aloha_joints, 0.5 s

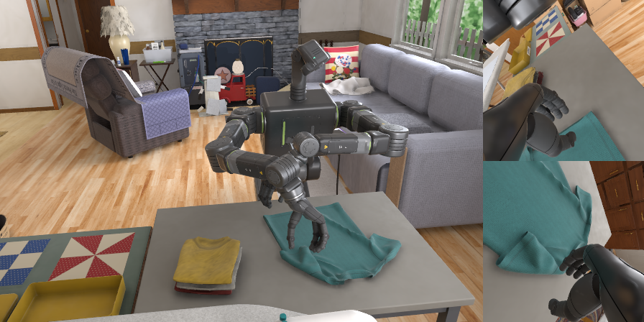R joints 98 21 -75 57 91 -77 -74, 678 -120 893, 40 -24 -88, -14 94 -32, 50, tips 15 14 124, 21 79 125, 4 79 125, -12 80 122, -27 82 109. L joints 101 7 -86 94 88 -58 7, 426 -160 891, 0 1 -100, -16 99 1, 31, tips 15 -24 124, 21 -71 125, 4 -70 125, -13 -71 122, -28 -73 109. Torso joints 182. Base. Camera 1495 -334 1547, -90 6 -42, 8 100 -4
[1.768, 0.126, -1.497, 1.637, 1.537, -1.012, 0.117, 0.33, 0.015, -0.024, 0.124, 0.021, -0.071, 0.125, 0.004, -0.070, 0.125, -0.013, -0.071, 0.122, -0.028, -0.073, 0.109, 1.709, 0.367, -1.310, 0.998, 1.587, -1.339, -1.291, 0.52, 0.015, 0.014, 0.124, 0.021, 0.079, 0.125, 0.004, 0.079, 0.125, -0.012, 0.080, 0.122, -0.027, 0.082, 0.109, 0.182, 0.000, 0.000, 0.000]

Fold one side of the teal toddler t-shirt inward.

[1.768, 0.127, -1.497, 1.637, 1.537, -1.012, 0.117, 0.33, 0.015, -0.024, 0.124, 0.021, -0.071, 0.125, 0.004, -0.070, 0.125, -0.013, -0.072, 0.122, -0.028, -0.073, 0.110, 1.688, 0.360, -1.253, 0.886, 1.856, -1.472, -1.155, 0.52, 0.015, 0.014, 0.124, 0.021, 0.080, 0.125, 0.004, 0.080, 0.125, -0.012, 0.080, 0.122, -0.028, 0.081, 0.109, 0.182, 0.000, 0.000, 0.000]
